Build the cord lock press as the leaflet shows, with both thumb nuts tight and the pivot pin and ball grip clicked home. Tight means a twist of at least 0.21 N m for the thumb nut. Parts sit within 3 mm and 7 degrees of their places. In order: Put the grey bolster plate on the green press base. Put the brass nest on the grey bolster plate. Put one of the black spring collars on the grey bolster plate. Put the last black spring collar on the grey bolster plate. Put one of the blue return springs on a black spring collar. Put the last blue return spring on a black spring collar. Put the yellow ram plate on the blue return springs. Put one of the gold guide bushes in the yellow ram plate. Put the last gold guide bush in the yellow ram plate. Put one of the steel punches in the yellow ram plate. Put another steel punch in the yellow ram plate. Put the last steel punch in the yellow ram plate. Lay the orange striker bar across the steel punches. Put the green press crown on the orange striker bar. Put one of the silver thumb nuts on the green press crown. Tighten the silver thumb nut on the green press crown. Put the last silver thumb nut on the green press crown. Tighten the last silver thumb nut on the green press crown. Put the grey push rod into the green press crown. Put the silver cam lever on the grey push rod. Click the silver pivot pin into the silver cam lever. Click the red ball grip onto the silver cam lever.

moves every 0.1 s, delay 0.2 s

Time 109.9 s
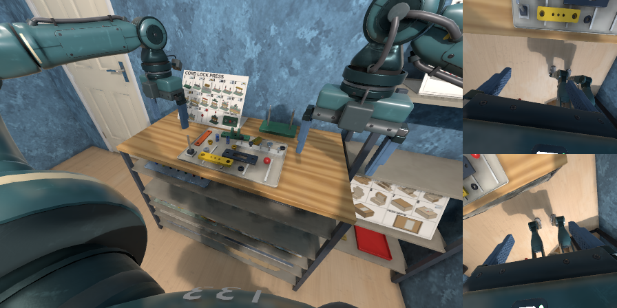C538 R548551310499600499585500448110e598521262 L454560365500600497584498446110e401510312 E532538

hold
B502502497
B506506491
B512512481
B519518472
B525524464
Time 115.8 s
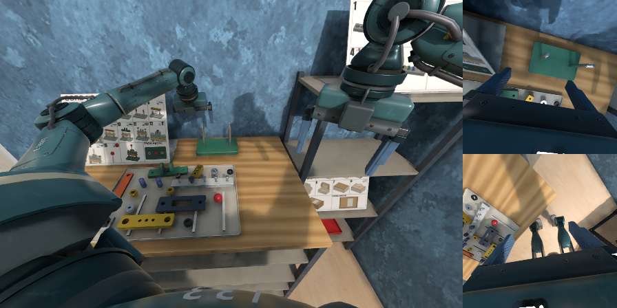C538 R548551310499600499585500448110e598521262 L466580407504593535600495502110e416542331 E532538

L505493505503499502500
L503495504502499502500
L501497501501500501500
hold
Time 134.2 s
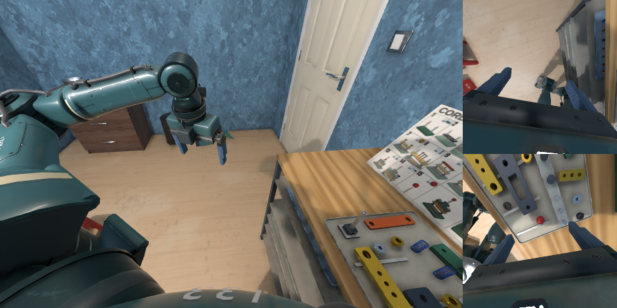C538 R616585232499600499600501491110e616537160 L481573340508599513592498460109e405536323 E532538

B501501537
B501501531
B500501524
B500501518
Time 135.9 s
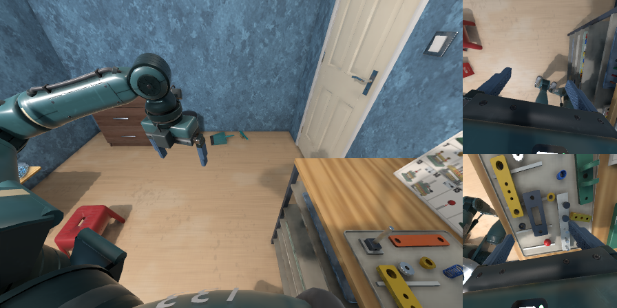C538 R614585251499600499600501507110e625537179 L463573336505599514597498476109e391536306 E523538

E345500
E354500
E373500
E401500
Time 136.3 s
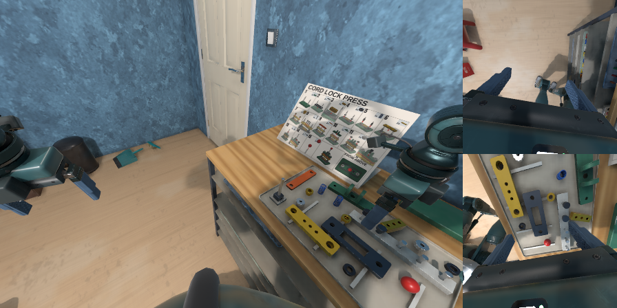C538 R574585318500600499572501569110e628537271 L404573288495599514590498543109e366536219 E483538

E436500
hold
hold
hold
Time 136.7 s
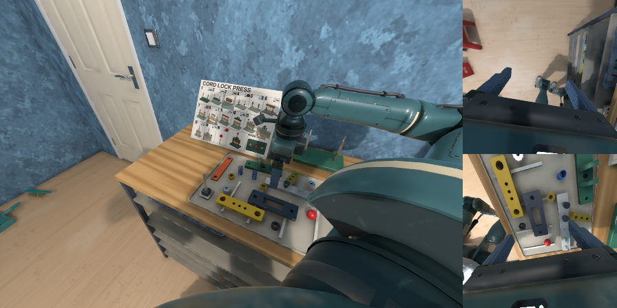C538 R532585340501600499539501592110e601537318 L388573244490599511565498576109e381536166 E460538

hold
hold
hold
R500506499500500500460
R500512498500500500460
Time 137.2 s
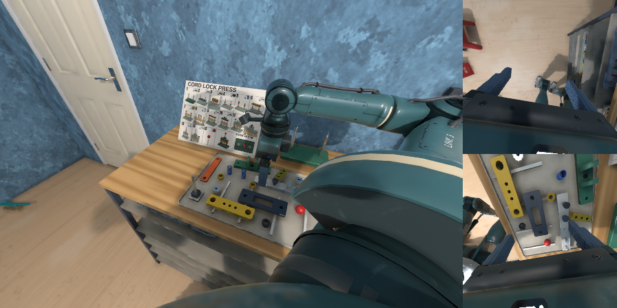C538 R529585341501600499536501593110e598537321 L388573241490599511563498577109e383536163 E458538

R500520496500500500462
R500525495
R501528495500501500500
R501529495
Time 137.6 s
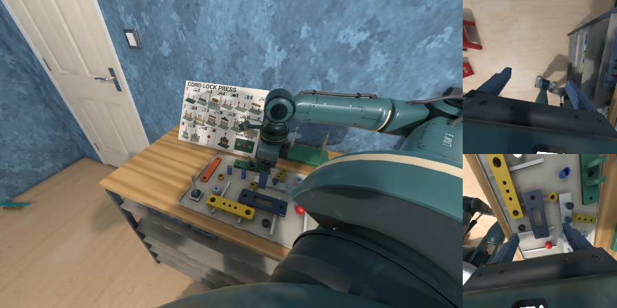C538 R529592340501600499536501593079e599537320 L388573241490599511563498577109e383536163 E458538

R501529495
R501529495
R501528496
R500528497
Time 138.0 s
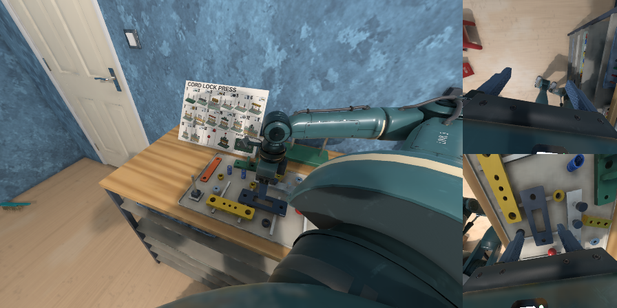C538 R529605338501600499537501593068e598537321 L388573241490599511563498577109e383536163 E458538

R499525499
R499522500
R500517500
R501511500
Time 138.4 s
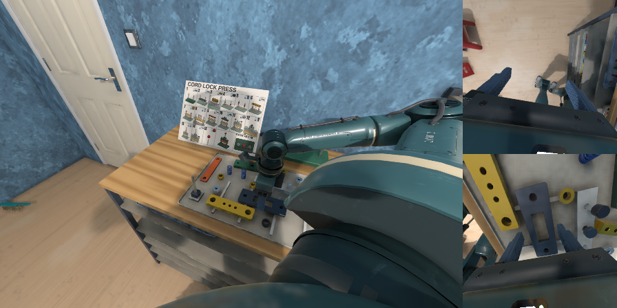C538 R529616337501600499537501593068e597539323 L388573241490599511563498577109e383536163 E458538

R500505500
hold
R500500500
hold
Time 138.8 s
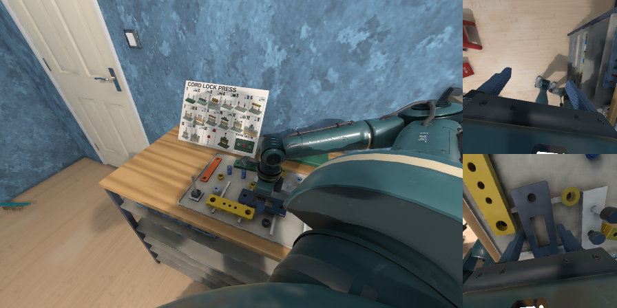C538 R529619337501600499537501593068e596539323 L388573241490599511563498577109e383536163 E458538

hold
R500500500500500500460
R500500500500500500460
R500500500500500500460
R500500499500500500460
R500500499500500500490
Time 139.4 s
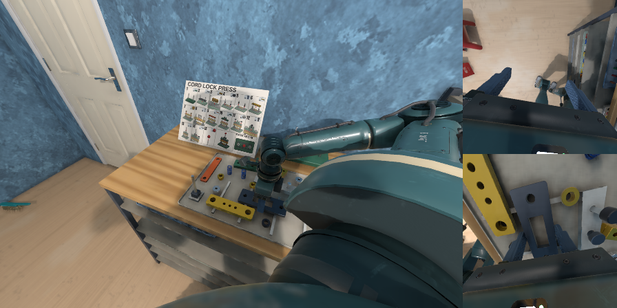C538 R529619337501600499537500593056e596539323 L388573241490599511563498577109e383536163 E458538

R500500499500500500490
R500500500500500500490
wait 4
R500494499
R500487499
R499477500
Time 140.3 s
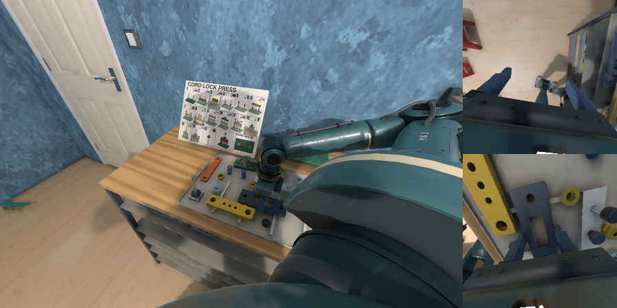C538 R530618337501600499537501593056e596539323 L388573241490599511563498577109e383536163 E458538

R499468501
R501465502
R504467505
R512472511
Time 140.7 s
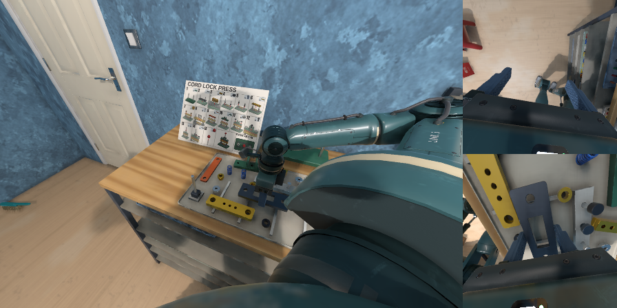C538 R529609337501600499537501593056e598537322 L388573241490599511563498577109e383536163 E458538

R519478517
R524482521e512494483
R526485522
R527486522
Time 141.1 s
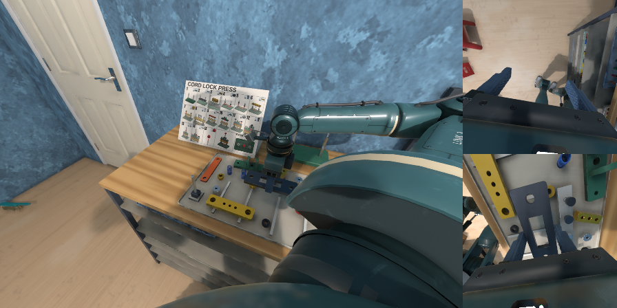C538 R537597343501600499537501593056e603533315 L388573241490599511563498577109e383536163 E458538

R528486524
R528485524
R528485524
R527485523
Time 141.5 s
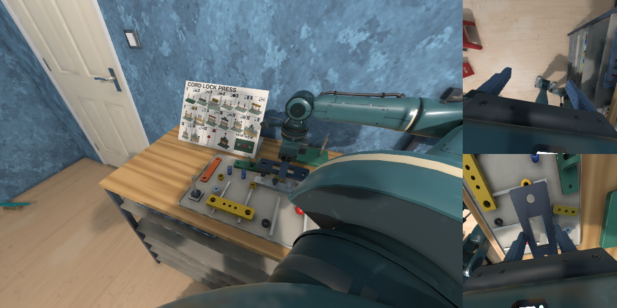C538 R547593352501600499537501593056e605532310 L388573241490599511563498577109e383536163 E458538

R527485523
R527486523
R526486523e500503500
R526487523
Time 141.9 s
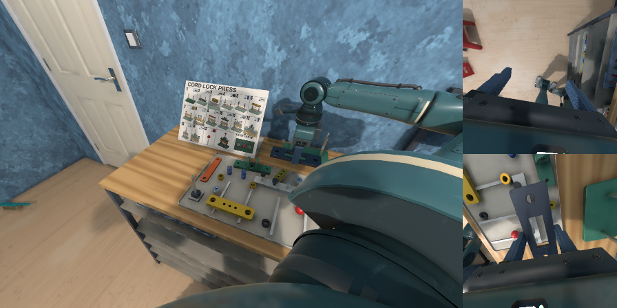C538 R558587362501600499537501593056e607530307 L388573241490599511563498577109e383536163 E458538

R525486523
R523487520
R519489516
R513492511
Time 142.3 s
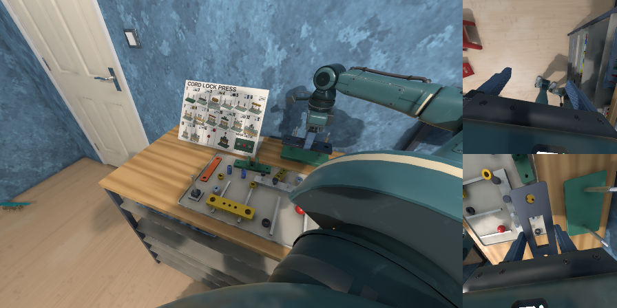C538 R569581371501600499537501593056e607531308 L388572241490599511563498577109e383536163 E458538

R507495506
R503496503
R501497501
hold
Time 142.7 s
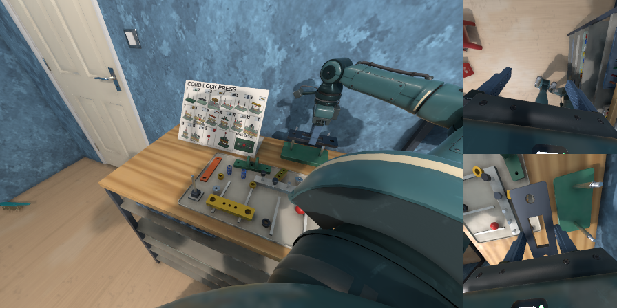C538 R574579376501600499537501593056e606531309 L388572241490599511563498577109e383536163 E458538

hold
R502498504
R505499509
R507499515
R509499519
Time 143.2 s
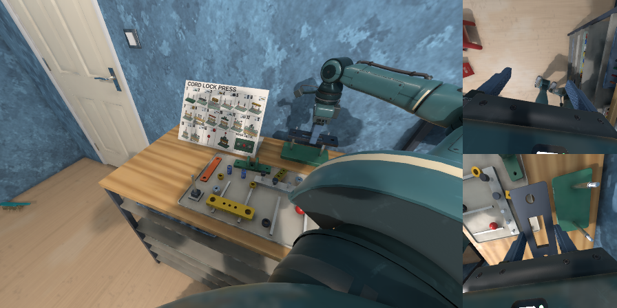C538 R575579378501600499537501593056e605531310 L388572241490599511563498577109e383536163 E458538

R511500522
R512501525
R513500527
R513499527
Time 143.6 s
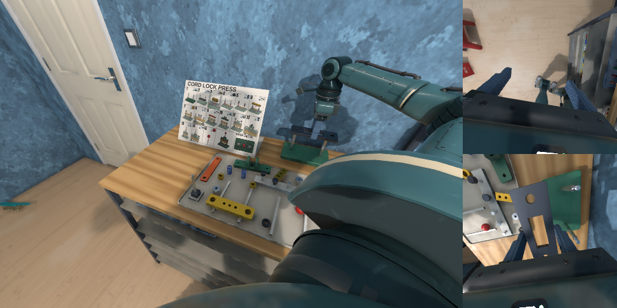C538 R580580387501600499537501593056e601534316 L388572241490599511563498577109e383536163 E458538

R514499527501500499500
R514500526
R511503521
R508506516
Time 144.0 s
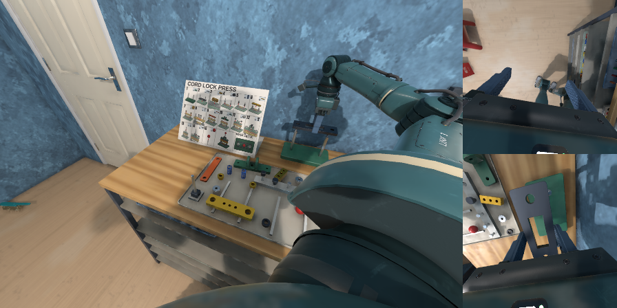C538 R585580397501600499537500593056e597537323 L388572241490599511563498577109e383536163 E458538

R505505510
R502503506
R500501502
R500499500
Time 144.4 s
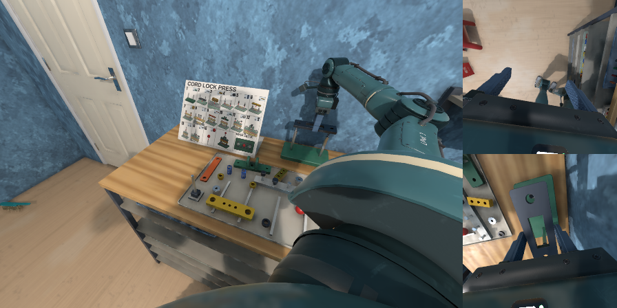C538 R588583403501600499537500593056e591540328 L388572241490599511563498577109e383536163 E458538

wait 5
R500497499
hold
hold
hold
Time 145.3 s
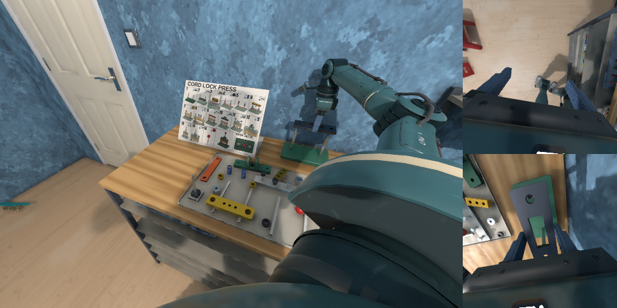C538 R588584403501600500537500593056e591540329 L388572241490599511563498577109e383536163 E458538

R499499500
R498501499500499500500
R498505498
R499507498
R499507499
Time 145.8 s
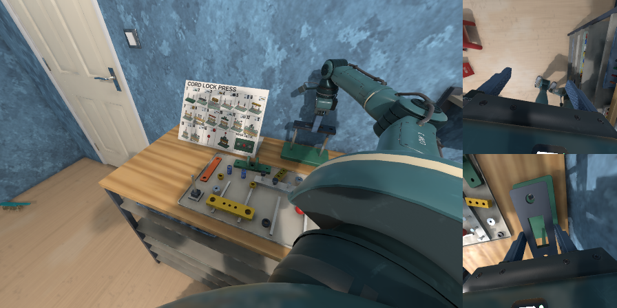C538 R588584403501600500536500593056e591540329 L388572241490599511563498577109e383536163 E458538

R499507500
R499506500
R500505499
R500503499
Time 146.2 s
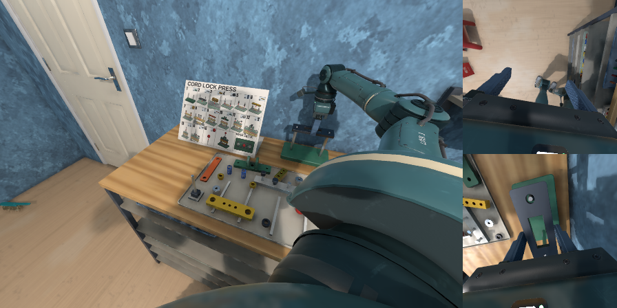C538 R587588403501600500536500593056e591540328 L388572241490599511563498577109e383536163 E458538

R500501500
hold
hold
hold
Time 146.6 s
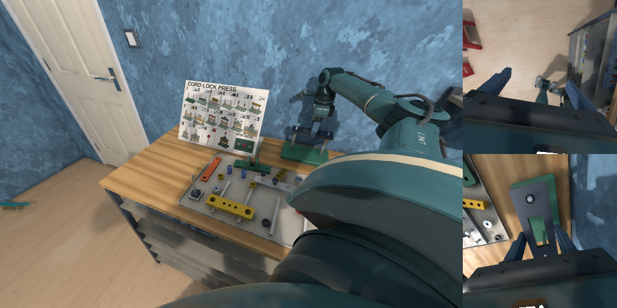C538 R587590403501600499536500593056e591540328 L388572241490599511563498577109e383536163 E458538

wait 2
R500500499
R500501499
R500502499
R500503499
R500503500
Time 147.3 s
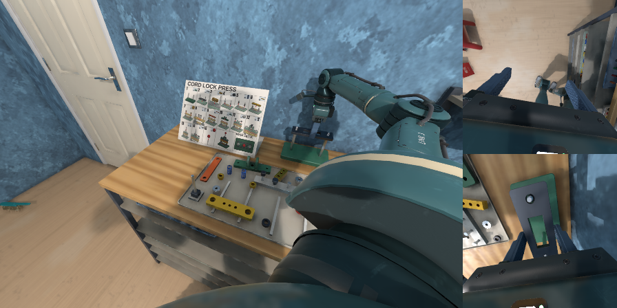C538 R587591403501600500536500593056e592540328 L388572241490599511563498577109e383536163 E458538

R500503500
R500502500
R500501500500501501500
hold
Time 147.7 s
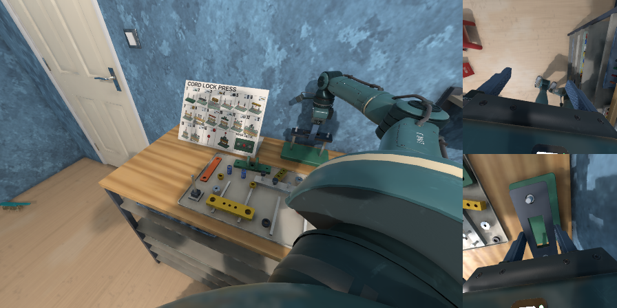C538 R587593403501600499536500593056e591541328 L388572241490599511563498577109e383536163 E458538

R500499500500500500500
hold
hold
R500500499
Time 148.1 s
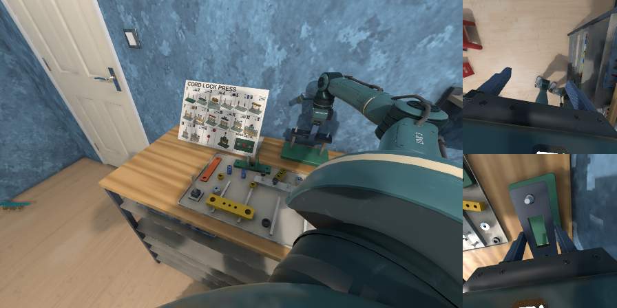C538 R587594403501600499537500593056e591541328 L388572241490599511563498577109e383536163 E458538

R500503499
R500506500
R499508500
R499512500
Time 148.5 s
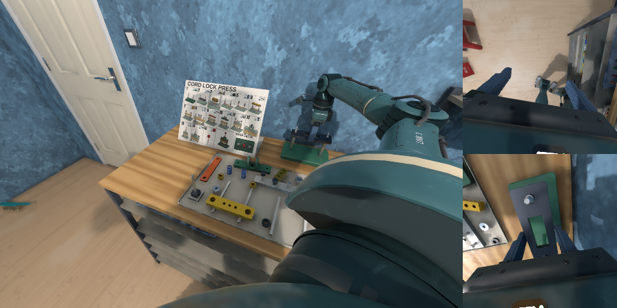C538 R587596403501600499537500593056e591541328 L388572241490599511563498577109e383536163 E458538

R500514500
R499515500
R499515499
R499515499
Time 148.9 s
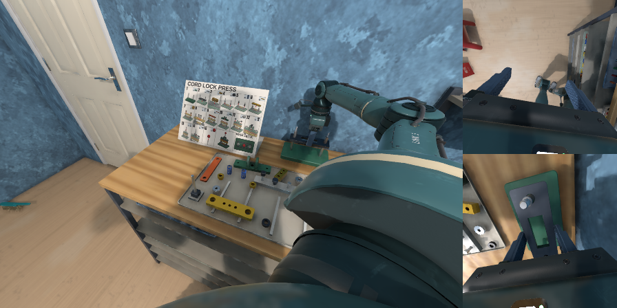C538 R587602403501600499537500593056e591542328 L388572241490599511563498577109e383536163 E458538

R500515499
R500515500
R501513500
R501510500
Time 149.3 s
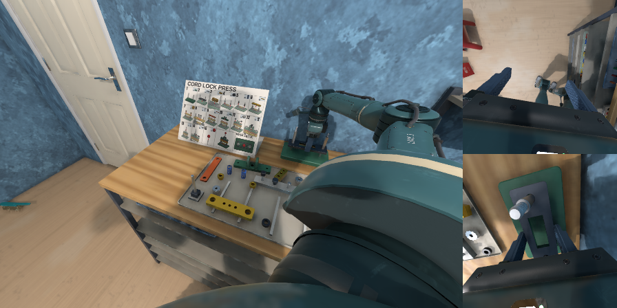C538 R587610403501600499537500593056e590543329 L388572241490599511563498577109e383536163 E458538

R500508500
R499505499
R500502499
R500499500
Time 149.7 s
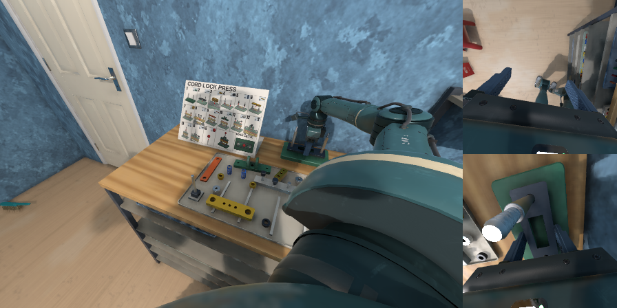C538 R587614403501600499537500593056e589545329 L388572241490599511563498577109e383536163 E458538

R500498500
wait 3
R500499500
R500501500
R500501500
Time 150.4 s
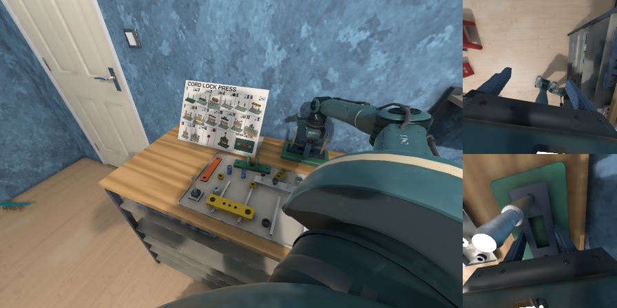C538 R587615403501600499537500593056e589545329 L388572241490599511563498577109e383536163 E458538

R500500499
R500500499
hold
hold
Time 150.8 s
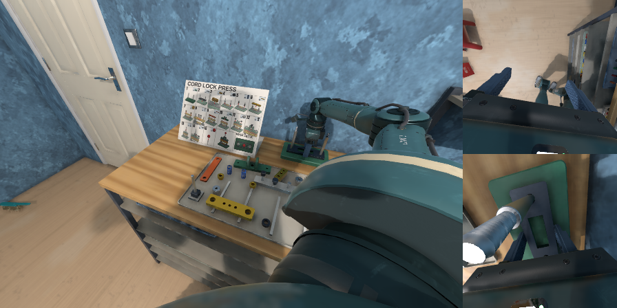C538 R587616403501600499537500593056e589545330 L388572241490599511563498577109e383536163 E458538

hold
R500501500500500500514
hold
hold
hold
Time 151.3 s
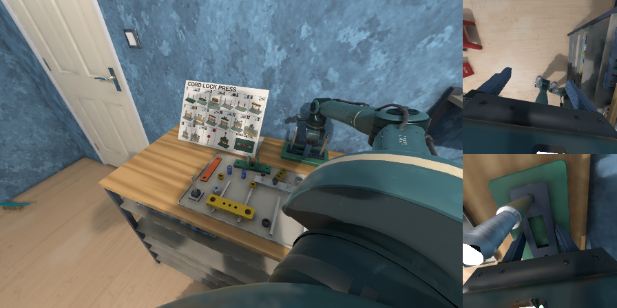C538 R587616403501600499537500593068e589545330 L388572241490599511563498577109e383536163 E458538

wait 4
R500501500
hold
hold
R500495500
R500488500
R500478500
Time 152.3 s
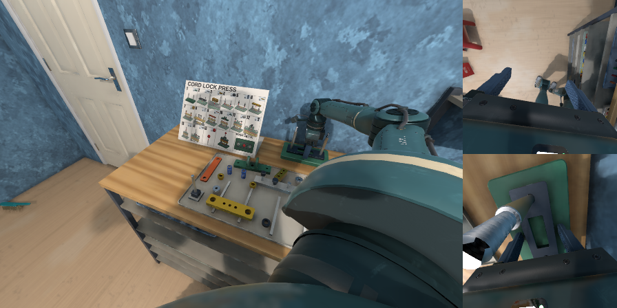C538 R587616403501600499537500593069e589545330 L388572241490599511563498577109e383536163 E458538

R498473498500499500480
R493475492500495500500
R487480485500491500500
R480486478500487500500
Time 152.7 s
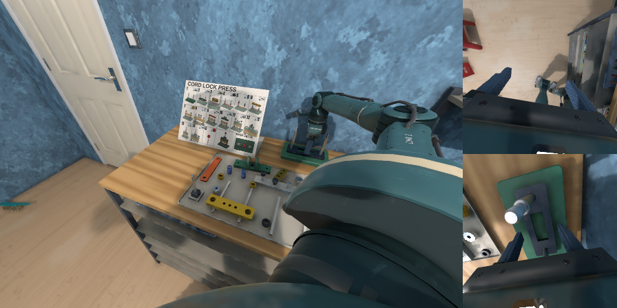C538 R587607403501600499536500593064e592542328 L388572241490599511563498577109e383536163 E458538

R476491473500484500500
R474494471499483500500
R474495471499483500486e512492486
R476497473499483500500
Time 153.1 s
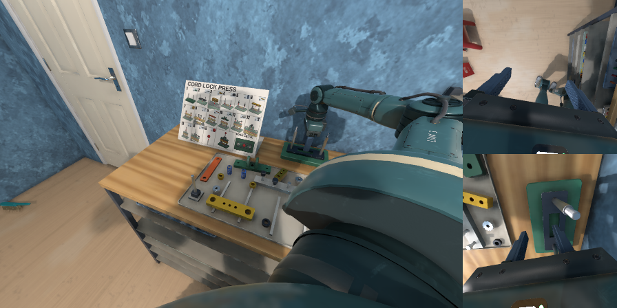C538 R579602395501600500519500598050e597537322 L388572241490599511563498577109e383536163 E458538

R477497475500482501500
R481501480499482501500
R483503484499482500500
R485505488500482500500
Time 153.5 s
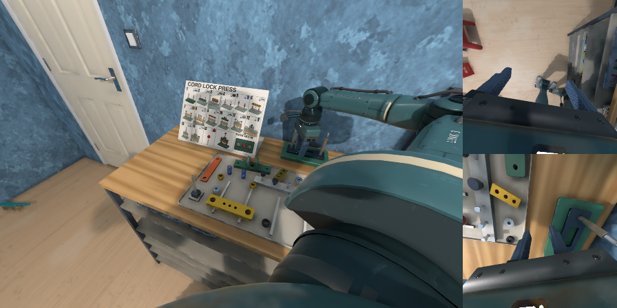C538 R568600383501600500490500600036e601533317 L388573241490599511563498577109e383536163 E458538

R485504489500481501500
R486504490500481501500
R486505490500482500500
R486505490500482500500
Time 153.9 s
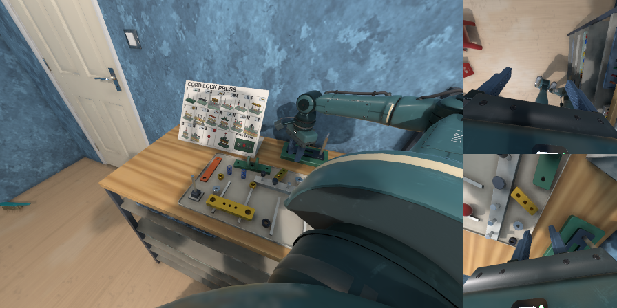C538 R561602379501600500464500593036e601533316 L388573241490599511563498577109e383536163 E458538

R485505489500481500500
R486506489500481500500
R486508490500483500500
R489514492500487500500
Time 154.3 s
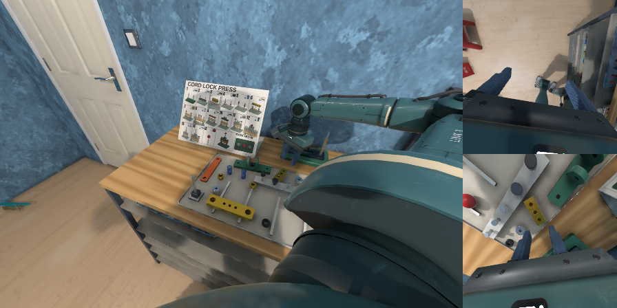C538 R554604375501600501440500580036e601533317 L388573241490599511563498577109e383536163 E458538

R491520494500491500500
R496524497
R499524499500498500500
R500519500
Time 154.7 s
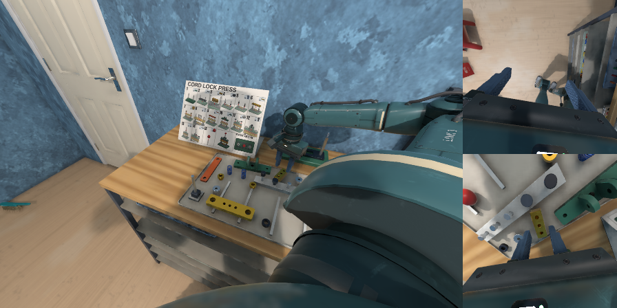C538 R550610372501600501428500569036e600534318 L388573241490599511563498577109e383536163 E458538

R500512500
R500506500
R500502500
hold
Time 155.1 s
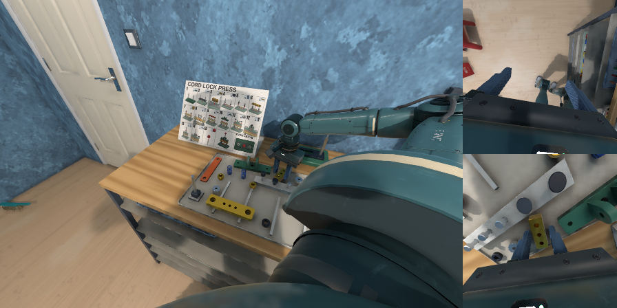C538 R549618372501600501427500568036e599536320 L388573241490599511563498577109e383536163 E458538

hold
R500500500500500500464
hold
hold
hold
